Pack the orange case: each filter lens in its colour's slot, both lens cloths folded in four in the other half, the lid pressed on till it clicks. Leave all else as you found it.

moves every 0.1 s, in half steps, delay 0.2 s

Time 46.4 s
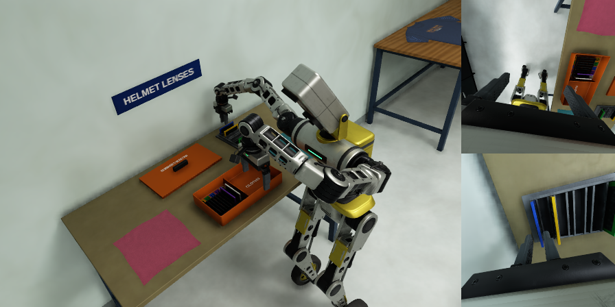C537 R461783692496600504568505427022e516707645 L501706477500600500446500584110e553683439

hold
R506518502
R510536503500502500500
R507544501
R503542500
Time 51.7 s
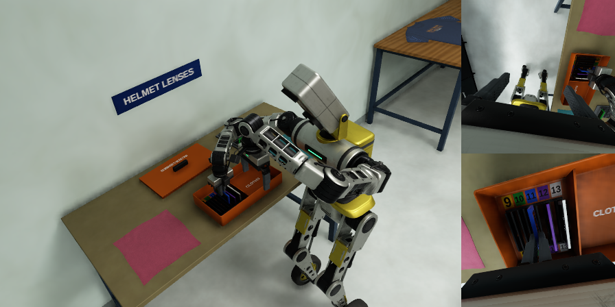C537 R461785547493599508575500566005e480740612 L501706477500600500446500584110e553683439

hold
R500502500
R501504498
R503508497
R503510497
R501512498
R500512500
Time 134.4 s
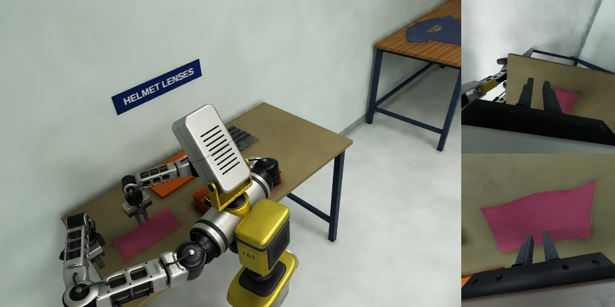C537 R375785512500600500423500436020e445728532 L356760442500600500436500577020e382707374

hold
R500506500500500500540
R500530500500500500540
R498556499500502500540
R497568497500502500517
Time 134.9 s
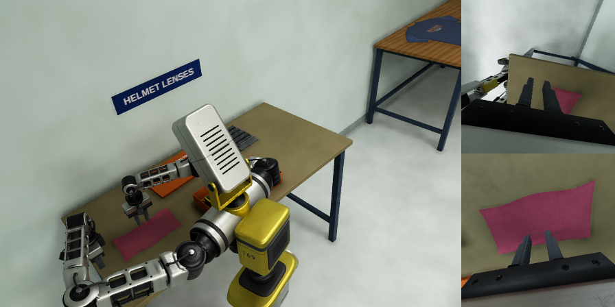C537 R375788512500600500423500436059e445730532 L357760442500600500436500577020e382707375

R495566496
R497552497
R498534499
R500516500
hold
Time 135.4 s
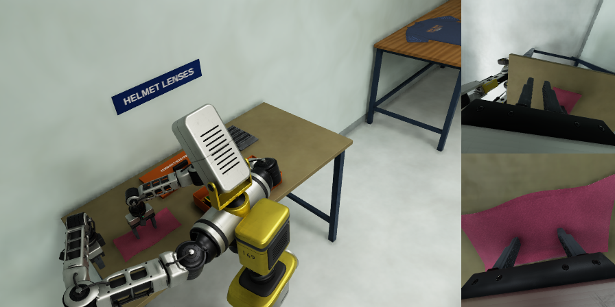C537 R374802512500600500422500437076e444736527 L356760442500600500436500577020e382707375

L497502500
hold
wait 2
R500508500500500500491
hold
hold
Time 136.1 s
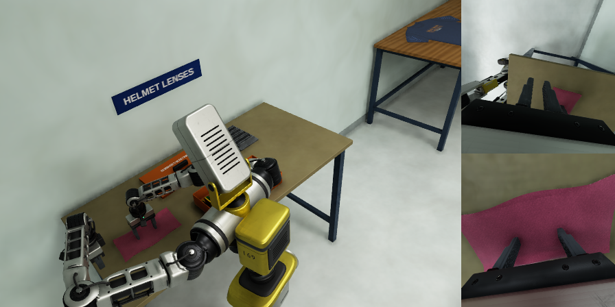C537 R374802512500600501422500437076e444736527 L356760442500600500436500577020e382707375

R502508501498500499491
hold
R501508498500500500491
hold
R502508501500500500491
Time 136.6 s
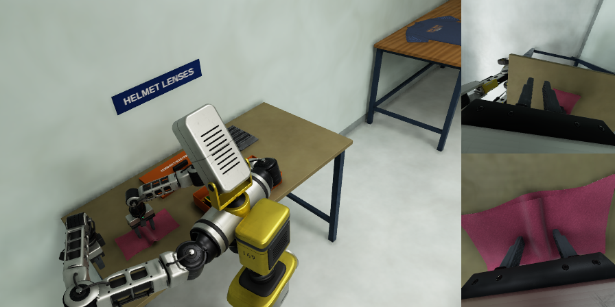C537 R374802512500600500422500437049e444736527 L356760442500600500436500577020e382707375

hold
R502508501498500499491
hold
R501508498500500500491
hold
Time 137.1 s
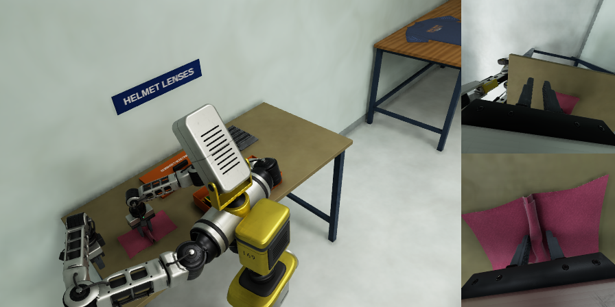C537 R374802512500600500422500437032e444736527 L356760442500600500436500577020e382707375

R501508498501500498491
hold
R500508500498500499493
hold
R503508500500500500495
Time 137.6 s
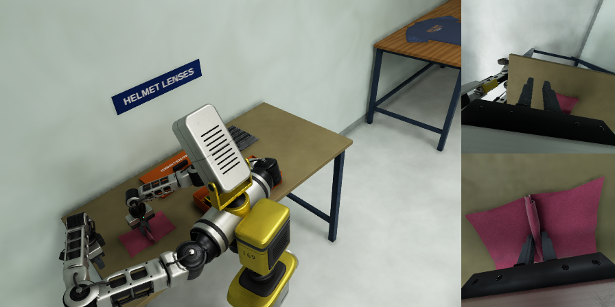C537 R374802512500600501422501437012e444736527 L356760442500600500436500577020e382707375

hold
hold
R501506498
R501506498498500499495
hold
hold
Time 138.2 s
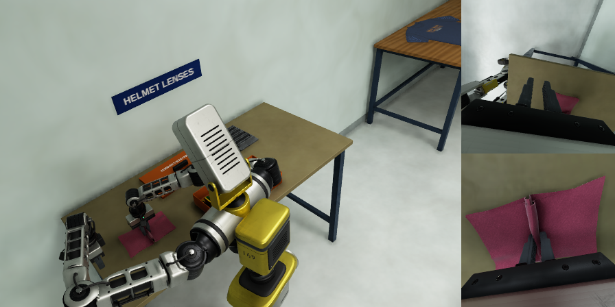C537 R374802512500600501422500437010e444736527 L356760442500600500436500577020e382707375

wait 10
R501502498
R501498498
R502492501
R502488501500500500497
R500482500
R500478500
